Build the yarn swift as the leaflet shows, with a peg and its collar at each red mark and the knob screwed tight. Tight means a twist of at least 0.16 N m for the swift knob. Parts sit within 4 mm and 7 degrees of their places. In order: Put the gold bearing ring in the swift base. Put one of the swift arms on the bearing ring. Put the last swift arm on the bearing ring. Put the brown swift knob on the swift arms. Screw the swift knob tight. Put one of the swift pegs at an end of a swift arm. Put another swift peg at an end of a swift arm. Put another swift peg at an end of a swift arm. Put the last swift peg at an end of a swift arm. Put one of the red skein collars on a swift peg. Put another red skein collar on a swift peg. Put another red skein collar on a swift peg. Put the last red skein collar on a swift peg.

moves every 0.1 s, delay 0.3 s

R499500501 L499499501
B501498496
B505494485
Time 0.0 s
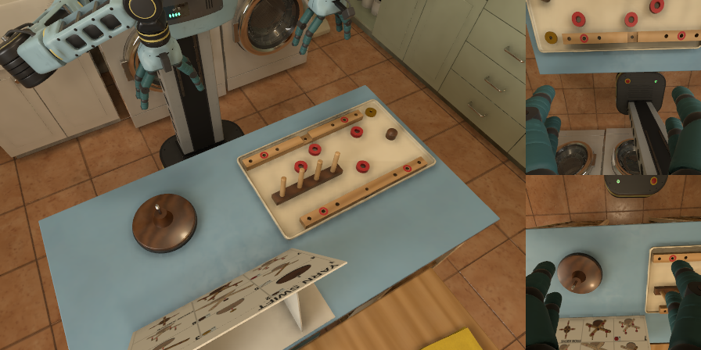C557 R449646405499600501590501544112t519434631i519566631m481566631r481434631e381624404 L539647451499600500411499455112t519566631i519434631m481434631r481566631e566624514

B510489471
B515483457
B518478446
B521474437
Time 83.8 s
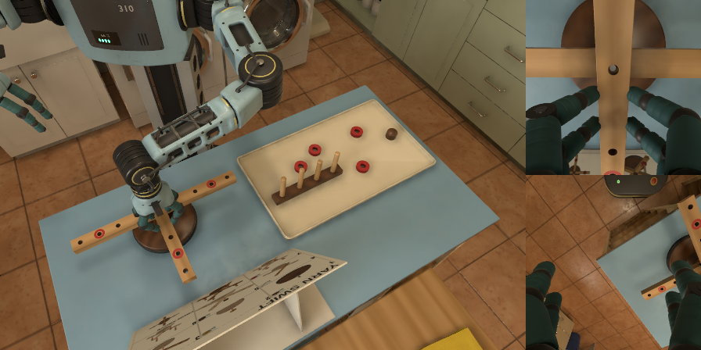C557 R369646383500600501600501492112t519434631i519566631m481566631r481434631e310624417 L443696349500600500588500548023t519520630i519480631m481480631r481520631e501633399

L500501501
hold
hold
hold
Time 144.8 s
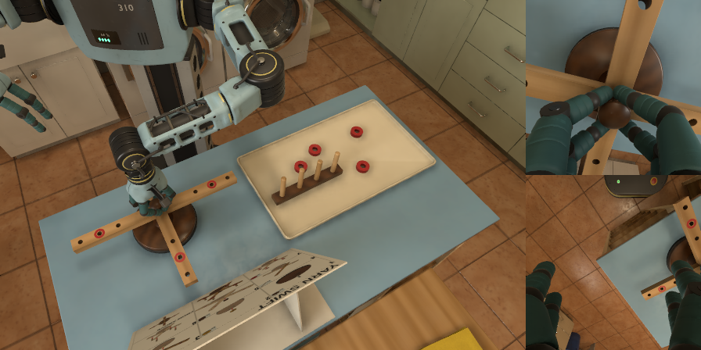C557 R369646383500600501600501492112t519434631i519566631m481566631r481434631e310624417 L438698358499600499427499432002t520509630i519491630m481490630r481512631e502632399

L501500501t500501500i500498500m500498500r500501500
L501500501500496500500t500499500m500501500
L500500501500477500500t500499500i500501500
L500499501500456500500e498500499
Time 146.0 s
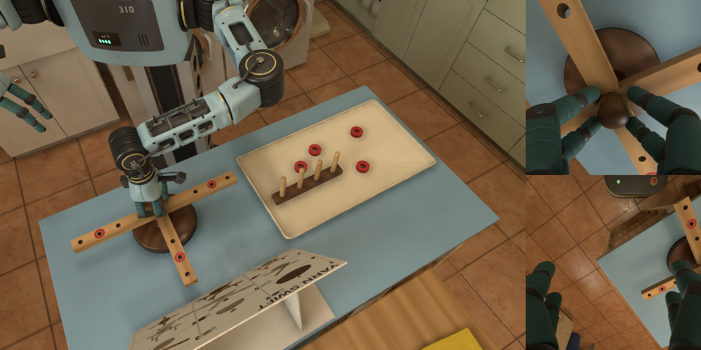C557 R369646383500600501600501492112t519434631i519566631m481566631r481434631e310624416 L438697358501600499526499403026t518521631i519479631m481479631r481521631e502632399

L500500501500426500500
L500500501500426500500e498500499
L500499501500426501500
L500499501500426501500
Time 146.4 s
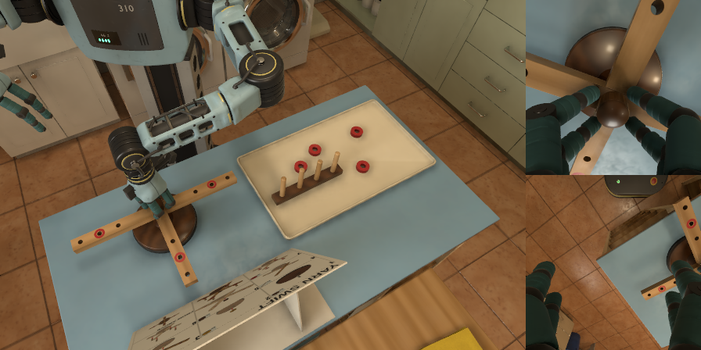C557 R369646383500600501600501492112t519434631i519566631m481566631r481434631e310624416 L438697358501600499583499444026t518521631i519479631m481479631r481521631e502632399

L500499501500426501500
L500499501500426500500e498502499
L500500501500426500500
L500499501500426500500e500499500
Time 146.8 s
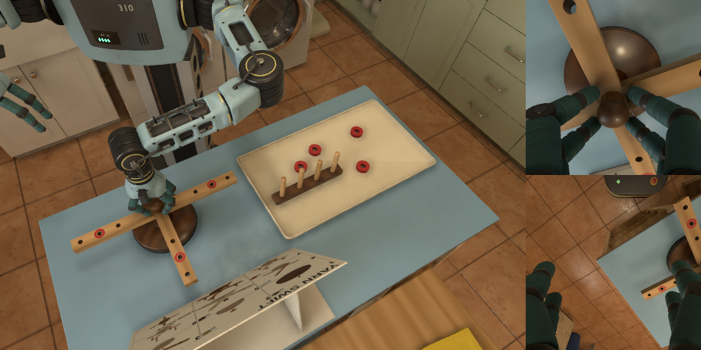C557 R369646383500600501600501492112t519434631i519566631m481566631r481434631e310624417 L438697358501600500595499532026t518521631i519479631m481479631r481521631e502633399

L500499502500426500500
L501499502500425500500
L501499501499425500500e500499500
L501499501499426500500
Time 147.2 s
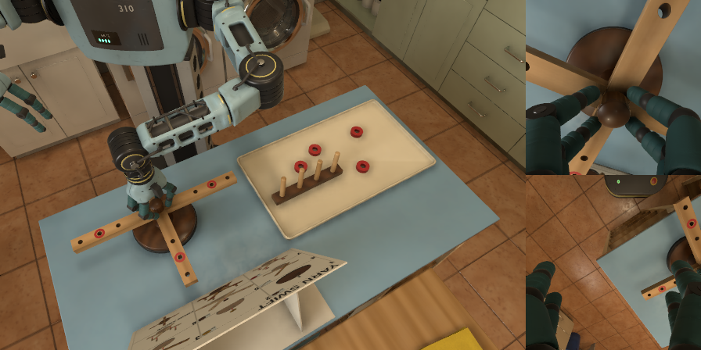C557 R369646383500600501600501492112t519434631i519566631m481566631r481434631e310624416 L438697358500600501542499591026t518521631i519479631m481479631r481521631e502633399

L500499501499426500500
L500499501500426501500
L500499501500426501500e500500500
L501500501500426500500
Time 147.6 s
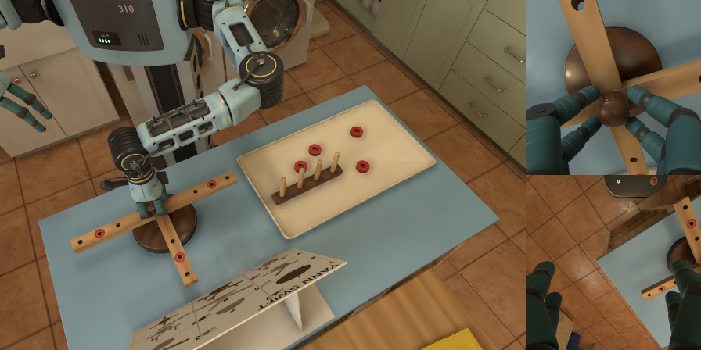C557 R369646383500600501600501492112t519434631i519566631m481566631r481434631e310624416 L438697358500600501472499596026t518521631i519479631m481479631r481521631e502633399

L501499501500426500500
L500499501500429500500
L500499501500448500500
hold
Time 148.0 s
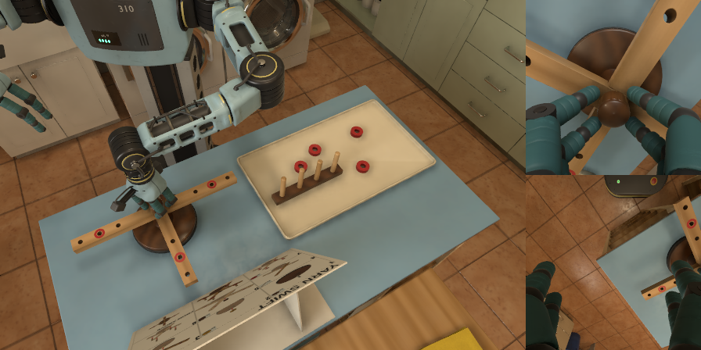C557 R369646383500600501600501492112t519434631i519566631m481566631r481434631e310624416 L438697358499600500407499536026t518521631i519479631m481479631r481521631e502633399

hold
hold
hold
hold
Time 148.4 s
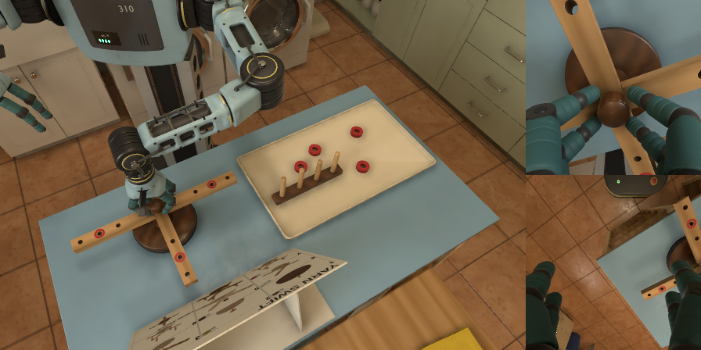C557 R369646383500600501600501492112t519434631i519566631m481566631r481434631e310624416 L438697358499600500402499482026t518521631i519479631m481479631r481521631e502634399

Lt500495500i500505500m500505500r500495500
hold
Lt500495500i500505500m500505500r500495500
Lt500495500i500505500m500505500r500495500
Lt500495500i500505500m500505500r500495500
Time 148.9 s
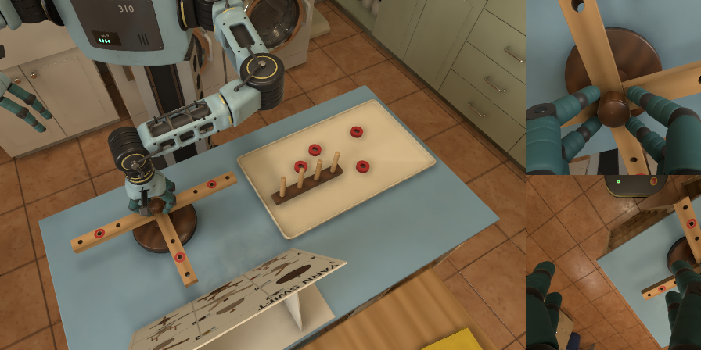C557 R369646383500600501600501492112t519434631i519566631m481566631r481434631e310624416 L438697358499600500402499481024t518520631i519480631m481480631r481520631e502634399

Lt500495500i500505500m500505500r500495500
Lt500500499i500505500m500501500r500497500
Lt500501500i500505500r500500499
Lt500496498i500504498m500506498r500495498
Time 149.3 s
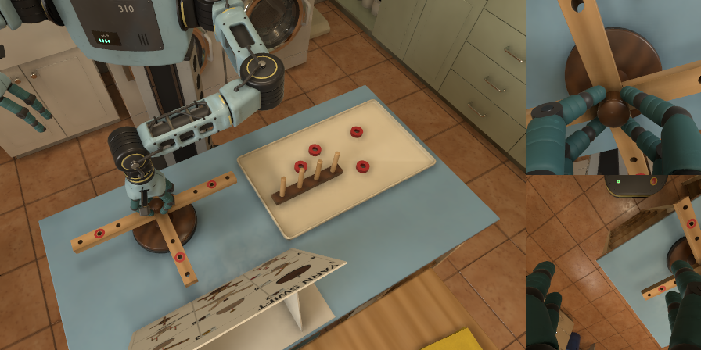C557 R369646383500600501600501492112t519434631i519566631m481566631r481434631e310624416 L438697358499600500402499481011t518513631i519486631m481486631r481514631e502634399

Lt500490497i500511495m500513495r500487495
Lt500486494i500517491m500520491r500480491
Lt500487495i500518491m500519491r500480491
L500499501499502500500
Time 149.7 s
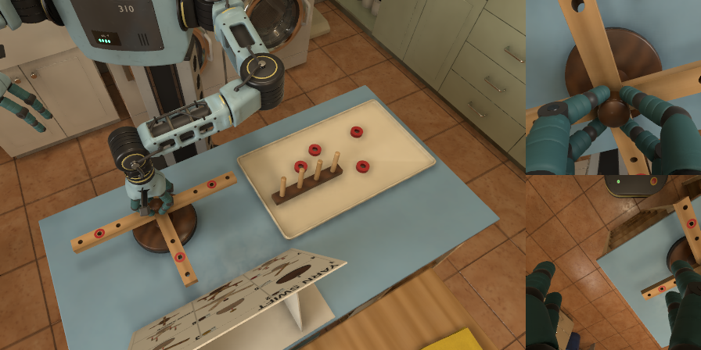C557 R369646383500600501600501492112t519434631i519566631m481566631r481434631e310624416 L438697358499600500402499481007t519513631i519489631m481487631r481513631e502634399

L500499501499515500500i500516492
L500499501500531500500e500497500
L501499501500543500500
L501499501500549500500
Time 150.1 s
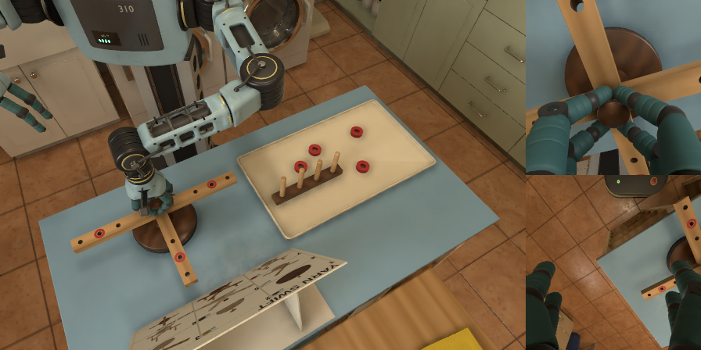C557 R369646383500600501600501492112t519434631i519566631m481566631r481434631e310624416 L438697358499600500402499482000t519507629i519491630m481491630r481510631e502634399

L501499501500551500500
L500499501500552500500
L500499501500552500500e498499499
L500499501500552500500
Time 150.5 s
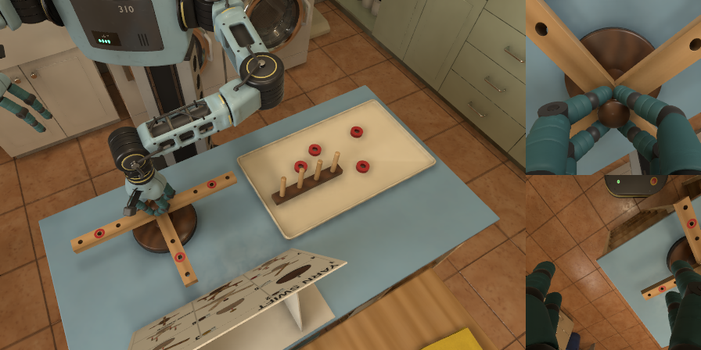C557 R369646383500600501600501492112t519434631i519566631m481566631r481434631e310624416 L437697358499600500406499534000t520507629i519491630m481491630r481510631e502634399

L500499501500552500500
L500499501500549500500
L501499502500536500500
hold
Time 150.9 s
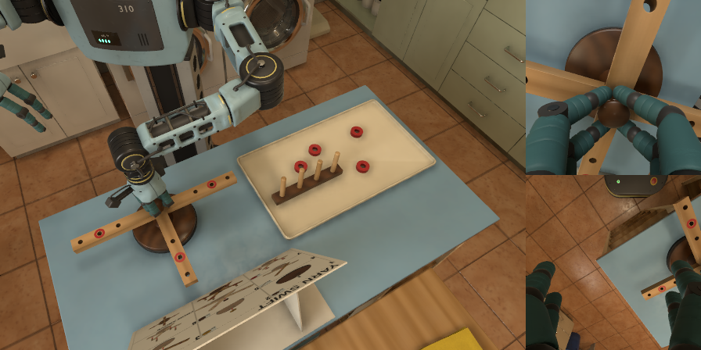C557 R369646383500600501600501492112t519434631i519566631m481566631r481434631e310624416 L437697358500600501434499575000t520507629i519491630m481491630r481510631e502634399

hold
hold
L501499501
hold
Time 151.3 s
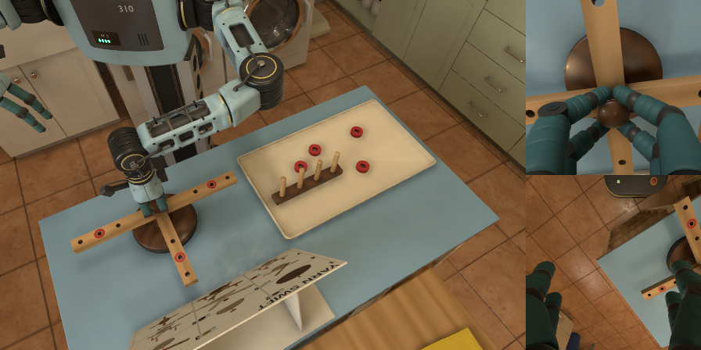C557 R369646383500600501600501492112t519434631i519566631m481566631r481434631e310624416 L437697358500600501466499594000t520507629i519491630m481491630r481510630e502634399

L501499501500503500500e500497500
L501499501500516500500e500496500
L501499501500531500500
L501499501500543500500
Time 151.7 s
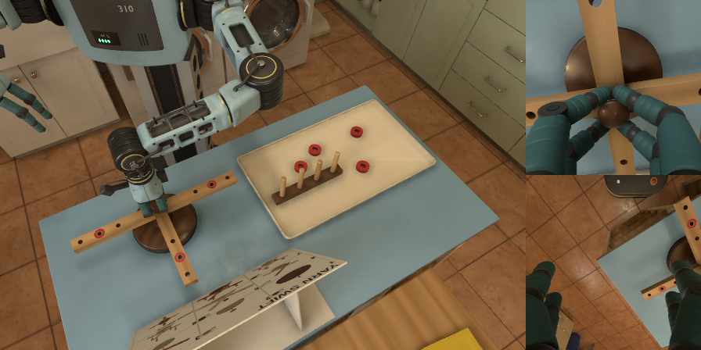C557 R369646383500600501600501492112t519434631i519566631m481566631r481434631e310624416 L437697358500600501468499595000t520507629i519491630m481491630r481510630e502634399

L501499501500549500500
L501499501500551500500
L501499501500552500500e500498500
L501499501500552500500
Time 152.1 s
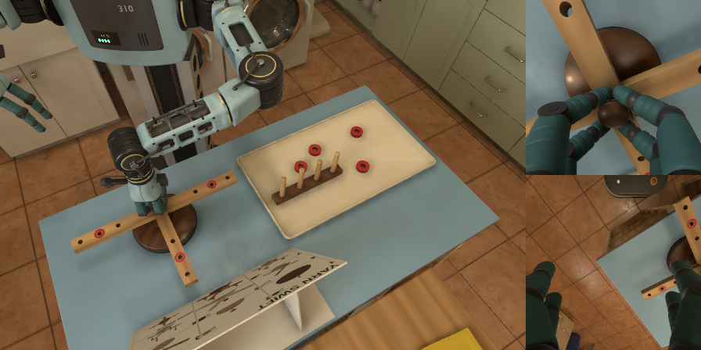C557 R369646383500600501600500492112t519434631i519566631m481566631r481434631e310624416 L437697358500600501506499600000t520507629i519491630m481491630r481510630e502633399

L501499501500552500500
L500499502500552500500
L501498502500550500500t498493497i500519491m500514493r500483492
L501498502500537500500
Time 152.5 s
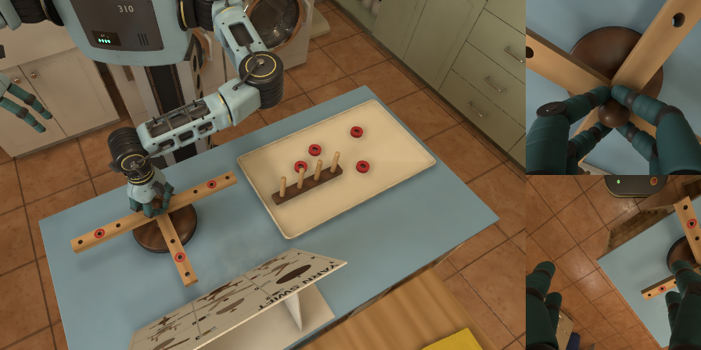C557 R369646383500600502600501492112t519434631i519566631m481566631r481434631e310624416 L438698358501600501559499581000t521504629i519490630m481495629r481508630e502633399

hold
Lr500482491
hold
hold
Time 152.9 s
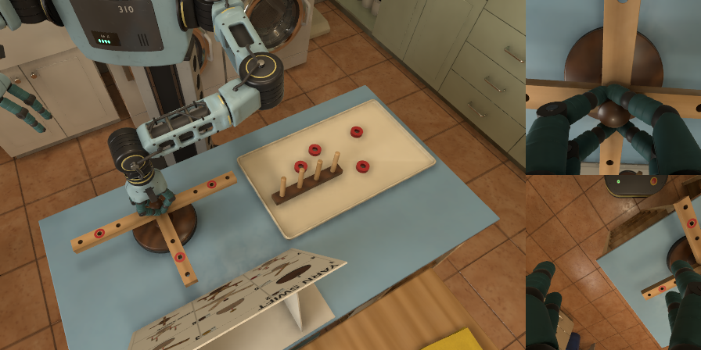C557 R369646382500600501600501492112t519434631i519566631m481566631r481434631e310624416 L438698358501600501586499550000t522500627i519489631m481498628r481509630e502633399

hold
L500498503500505500500t496496497i500524487m500514491r500478488e500496500
L500498503500509500500t496490494i500533480m500522484r500470481
L501498503500512500500t496490493i500534479m500523483r500468479
L501498503500513500500m500523483
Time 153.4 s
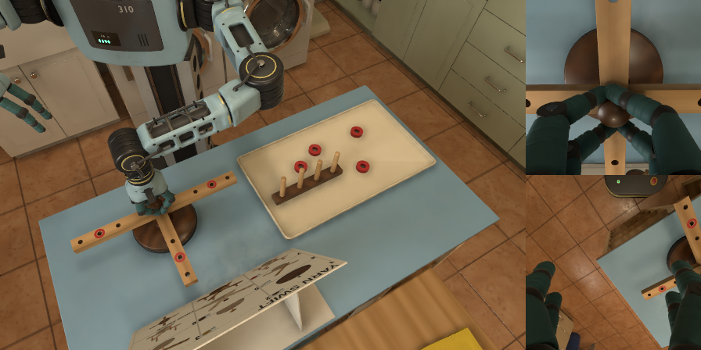C557 R369646383500600501600501492112t519434631i519566631m481566631r481434631e310624416 L438698358501600500589499546000t522499626i519489631m481498628r481509630e502633399

L502499503500513500500t497491495i500533479m500524483r500467479
L503499503500512500500
L503499503500509500500i500533478
Li500535478r500467478
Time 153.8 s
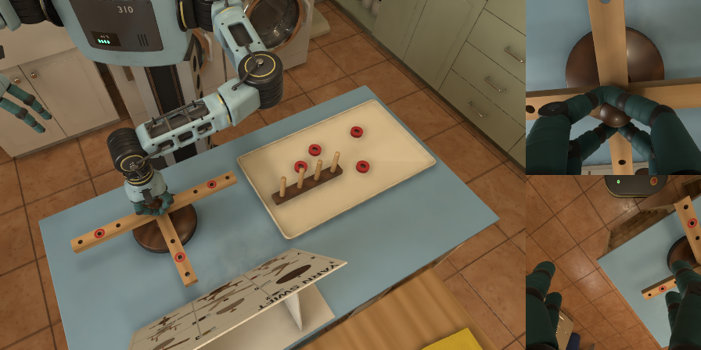C557 R369646382500600502600500492112t519434631i519566631m481566631r481434631e310624417 L437698358500600500594499535000t521496625i519491631m481500627r481507630e502632399

Lt497491494i500535477
Lm500522484
Li500536476r500465476
hold
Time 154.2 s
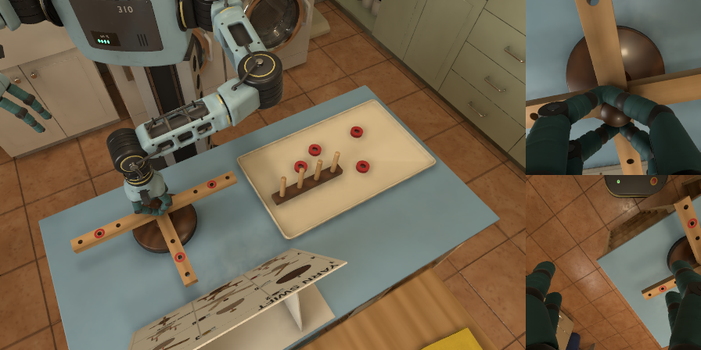C557 R369646383500600501600500492112t519434631i519566631m481566631r481434631e310624417 L437697357500600501596500527000t521495625i519489632m481501627r481509631e502633399

Lt498492495i500536477r500466477
Lt498501499i500525486m500511492r500477486
Lt498519505i500501497m500488502r500500497
Lt498528506i500483499m500471504r500518499
Lt498535507i500480500m500465505r500521500
Lt497539507i500481501m500464504r500521501
Lt497539505i500490501m500484501r500515500
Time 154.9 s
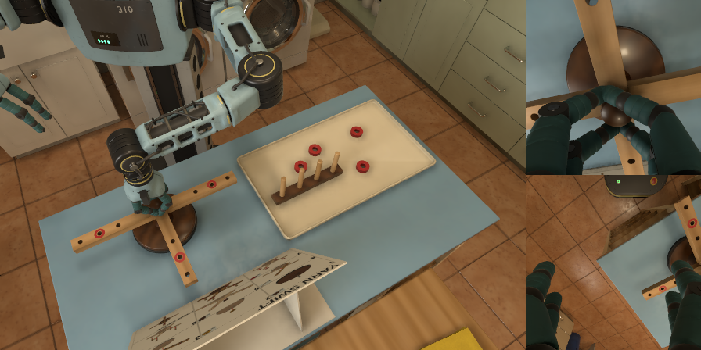C557 R369646382500600502600500492112t519434631i519566631m481566631r481434631e310624417 L437698357500600501596500527000t521496624i519489630m481501626r481510631e502633399

Lt498511500i500496500m500496500r500505500
Lt500498500m500503500r500501500
L499499500t500491500r500498500
L500499499r500498500
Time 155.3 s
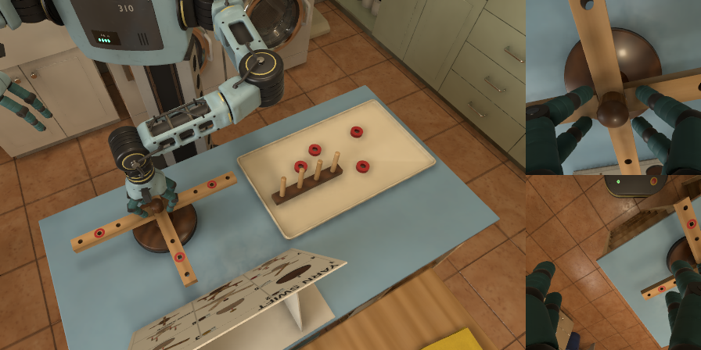C557 R370646383499600501600501493112t519434631i519566631m481566631r481434631e310624416 L438697358500600501596500527051t518538631i519471631m481466631r481532631e502633399

L502499496t500497500
L503500494
L503500492
L503500491
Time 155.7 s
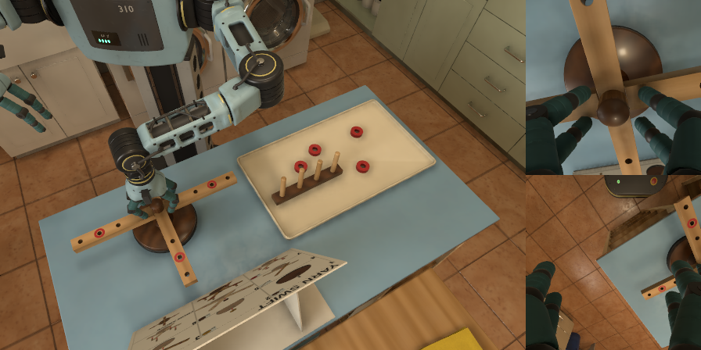C557 R369646383500600501600500492112t519434631i519566631m481566631r481434631e310624416 L438697358501600501596499526045t518531631i519470631m481469631r481531631e502633399

L502500492
hold
L501499497
L501499499
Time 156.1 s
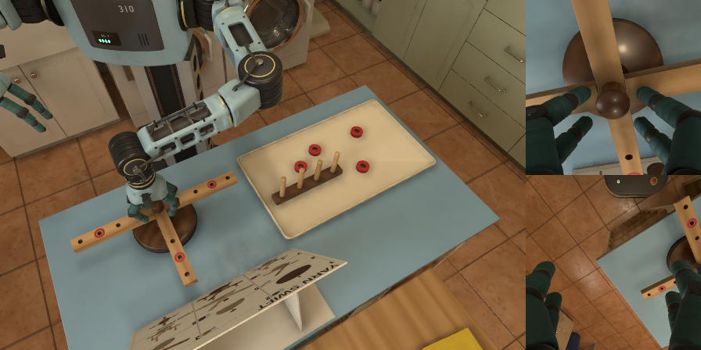C557 R369646383500600501600501492112t519434631i519566631m481566631r481434631e310624416 L439698355500600501596499526044t518531631i519470631m481469631r481531631e501633399

hold
hold
hold
L500499502
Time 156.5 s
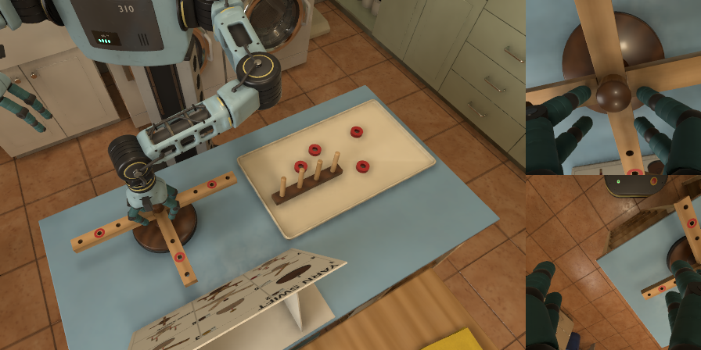C557 R369646383500600501600501492112t519434631i519566631m481566631r481434631e310624416 L439698353500600501596499526044t518531631i519470631m481469631r481531631e501633398

hold
L500499502t500495500i500505500m500505500r500495500
L500499502
Lt500495500m500505500r500495500
Lt500495500i500505500m500505500r500495500
Lt500495500i500505500m500505500r500495500
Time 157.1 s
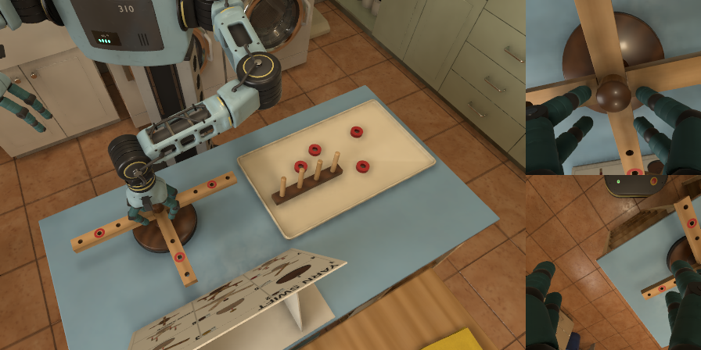C557 R369646383500600501600501492112t519434631i519566631m481566631r481434631e310624416 L439698354500600501596499526038t518527631i519473631m481472631r481528631e501633398

Lt500495500i500505500m500505500r500495500
Lt500499500i500505500m500505500r500495500
Li500499500m500505500r500495500
Lm500505500r500495500
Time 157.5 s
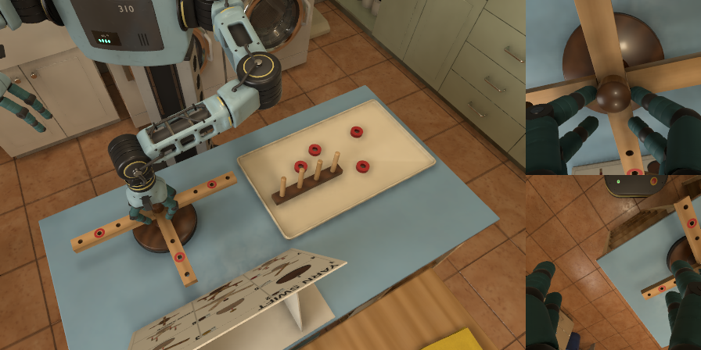C557 R369646383500600501600501492112t519434631i519566631m481566631r481434631e310624416 L439697354500600501596499526029t518523631i519477631m481477631r481523631e501633398

Lm500505500r500495500
Lm500505500r500495500
Li500501500m500505500r500495500
Lm500505500r500495500
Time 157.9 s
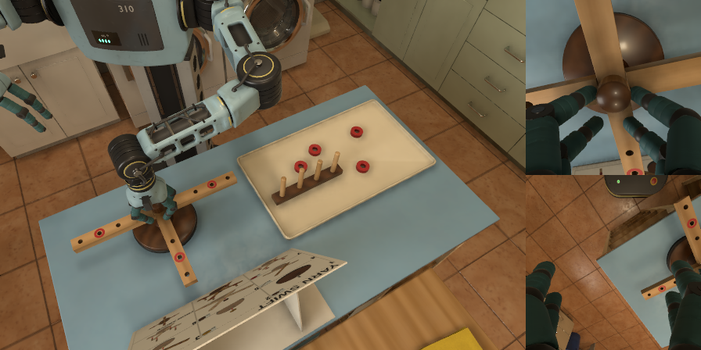C557 R369646383500600501600501492112t519434631i519566631m481566631r481434631e310624416 L439697354500600501596499526031t518523631i519476631m481483631r481517631e501633398

Lm500505500r500495500
Lm500505500r500495500
Lm500505500r500495500
Lm500505500r500495500
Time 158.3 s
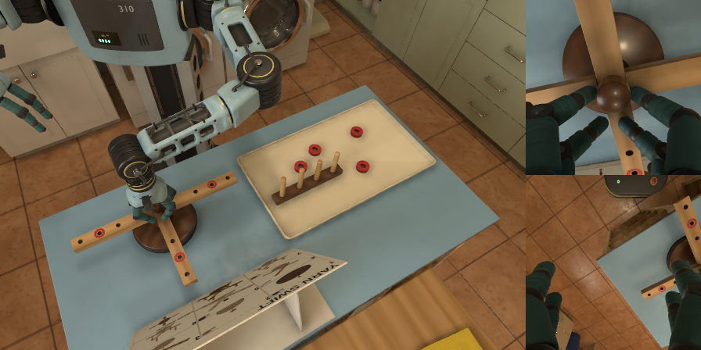C557 R369646383500600501600501492112t519434631i519566631m481566631r481434631e310624416 L439697354500600501596499526030t518523631i519476631m481488631r481512631e501633398

Lt500499500m500503500r500497500
Lt500490497i500514496m500512494r500488494
Lt500481493i500527489m500523485r500477485
Lt500476489i500535482m500531477r500469477
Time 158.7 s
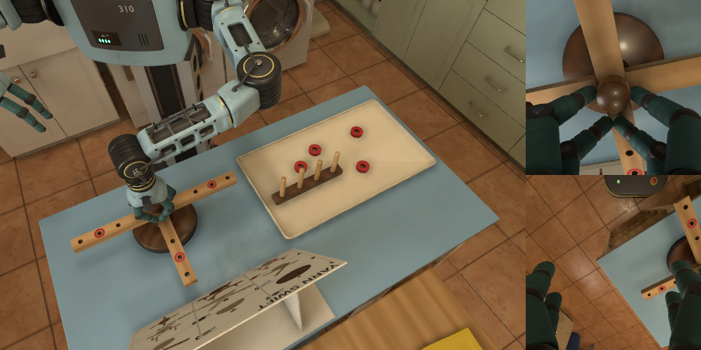C557 R369646383500600501600501492112t519434631i519566631m481566631r481434631e310624416 L439697354500600501596499526030t518523631i519477631m481493632r481507631e501633398

Lm500529479r500471479
Lt501477490i500534482m500529479r500471479
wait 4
L499498501
hold
hold
L499498501500504500500
L498498501500507500500
L498498501500510500500
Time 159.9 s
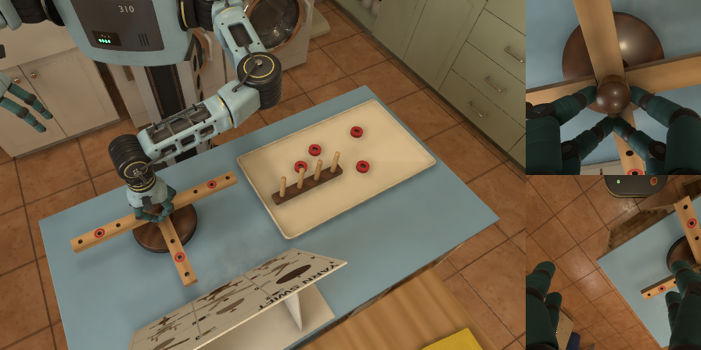C557 R369646383500600501600501492112t519434631i519566631m481566631r481434631e310624416 L439698354500600500597499526025t519520630i519479631m481495630r481505630e501633398

L498498501500511500500
hold
L499498502500505500500
L499498502
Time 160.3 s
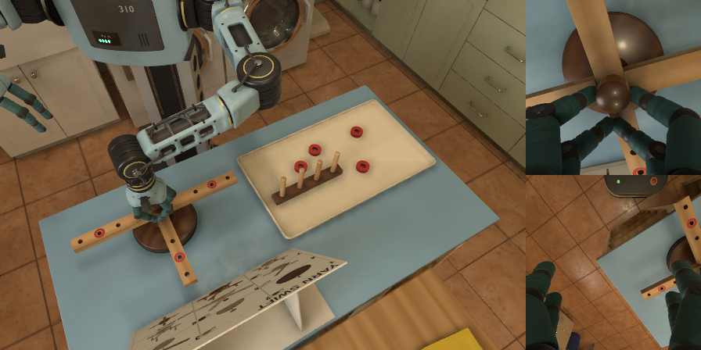C557 R369646383500600501600501492112t519434631i519566631m481566631r481434631e310624416 L439698354500600500599500517025t519520630i519479631m481495630r481505630e501633398

hold
hold
L499498501500504500500
L498498501500508500500
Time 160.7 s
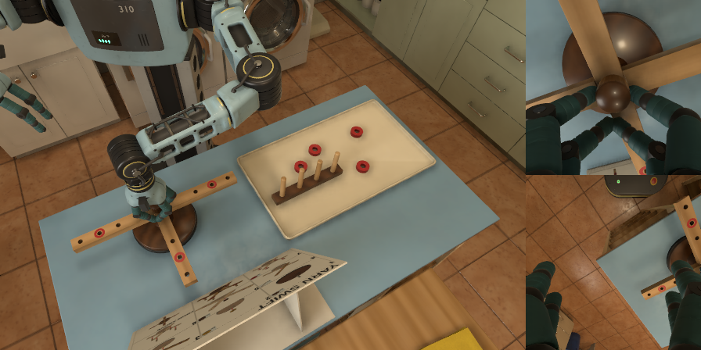C557 R369646383500600501600501492112t519434631i519566631m481566631r481434631e310624416 L439698354500600500599500513024t520520630i519479631m481495630r481505630e500633398

L498498501500511500500
L498498501500512500500
L498499501500509500500i501534482
Li501534482
Li502534482
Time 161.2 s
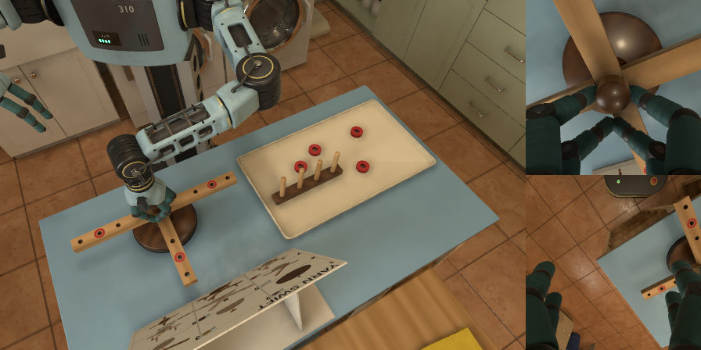C557 R369646383500600501600501492112t519434631i519566631m481566631r481434631e310624416 L438698354500600500600500507024t520520630i519479631m481495630r481505630e500633398

Li502534482
Li502534482
Li502534482
L499499502500502499500i502534482
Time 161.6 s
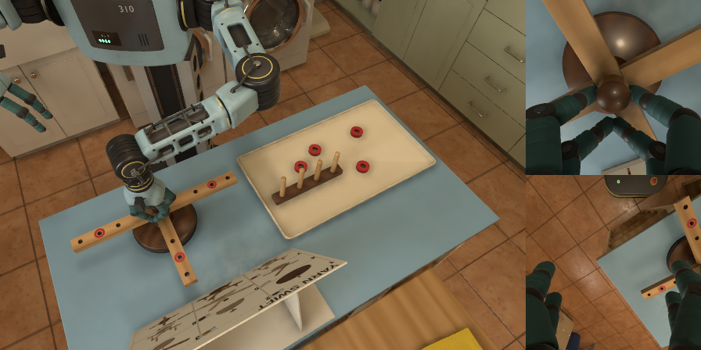C557 R369646383500600501600501492112t519434631i519566631m481566631r481434631e310624416 L438698353500600500600500499024t520520630i519480631m481495630r481505630e500633398

L499499502500505499500i502534482
L498499502500508500500i502534482
L498499502500511500500i503534482e496497498
L498499502500512500500t498478490i503534482
L498499502500510500500i503534482
Li503534482
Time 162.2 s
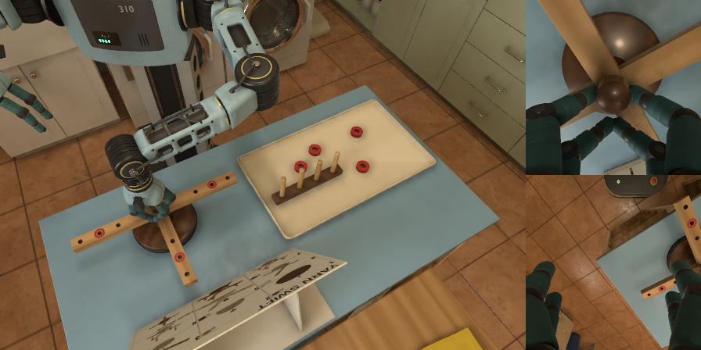C557 R369646383500600501600501492112t519434631i519566631m481566631r481434631e310624416 L438698354501600500600499495024t520520630i519480631m481495630r481505630e500633398

Li503534482
L500499501i503534482
Lt499478491i503534482
Li504534482
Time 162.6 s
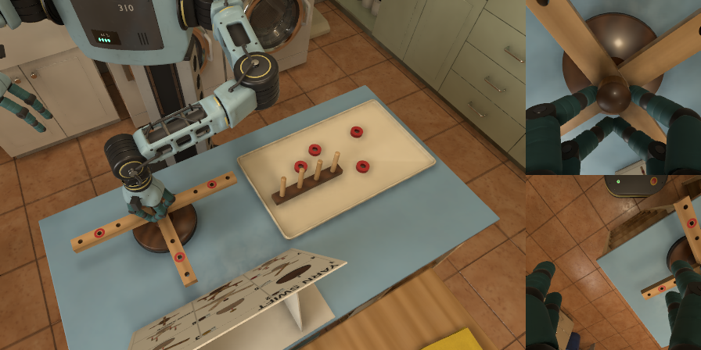C557 R369646383500600501600501492112t519434631i519566631m481566631r481434631e310624417 L437698354501600500599499486025t519520630i519480631m481495630r481505630e499632398

Lt500483494i503526488m500523486r500477486
Lt500494498i501509497m500508496r500492496
Lt500501500i500499500m500499500r500501500
Lt500503500i500497500m500497500r500503500
Lt500505500i500495500m500495500r500505500
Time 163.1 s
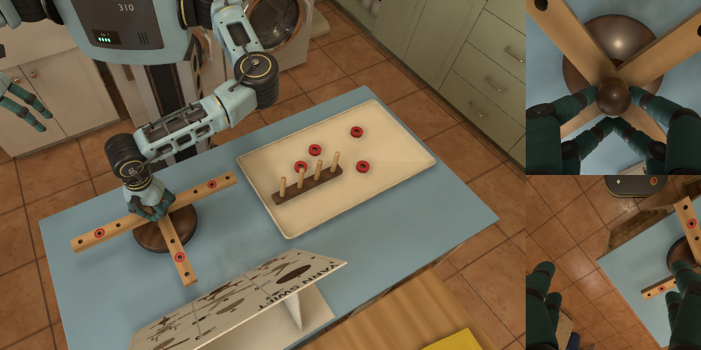C557 R369646383500600501600501492112t519434631i519566631m481566631r481434631e310624417 L437698354501600500599499484025t519520630i519479631m481495630r481505630e499632398

Lt499513500i500487500m500478500r500521500
Lt499514500r500521500
Lt500507500i500495500m500482500r500518500
Lt500498500i500501500m500491500r500509500
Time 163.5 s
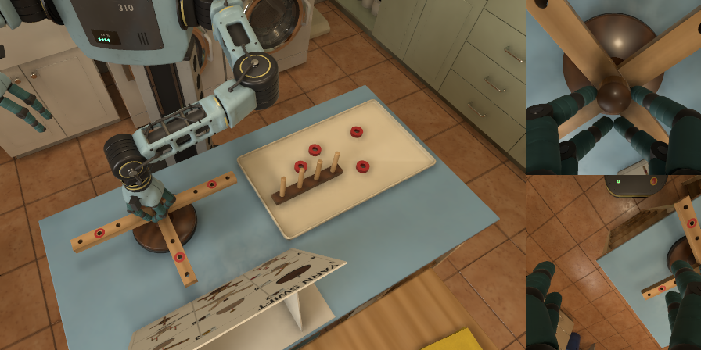C557 R369646383500600501600501492112t519434631i519566631m481566631r481434631e310624417 L437698354501600500599499484033t519525630i519475631m481491630r481509630e499632398

hold
hold
Lr500501500
hold
